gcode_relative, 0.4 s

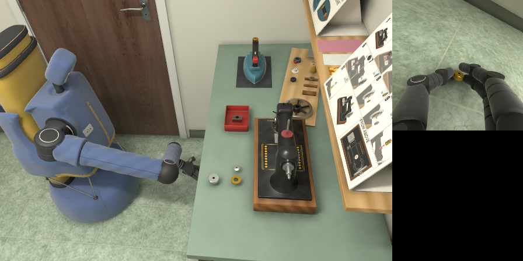R 697 167 34, 80 8 -60, 28 -92 26, 14, tips 0 -20 176, 15 11 175, -15 23 179. Base. Camera 1082 -1147 1801, -21 68 -70, 97 21 -9

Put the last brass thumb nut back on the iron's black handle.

G91 G1 X-2.4 Y0.2 Z0.0 A1.8 B-9.9 C0.0 S0.8
M100 (thumb) 0.0 -1.1 0.1
M100 (index) 0.0 1.1 0.3
